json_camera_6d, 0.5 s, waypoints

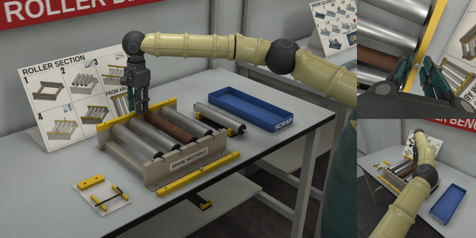R -142 -44 1499, 0 88 47, -68 -34 65, 28. Camera 783, -1 -88 -47
{"arm": {"position": [-0.142, -0.044, 1.499], "rotation": [-0.736, 0.321, -0.596, -0.677, -0.343, 0.651], "gripper": 0.028}}

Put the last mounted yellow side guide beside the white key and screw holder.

{"arm": {"position": [-0.143, -0.040, 1.502], "rotation": [-0.770, 0.303, -0.562, -0.638, -0.360, 0.681], "gripper": 0.028}}
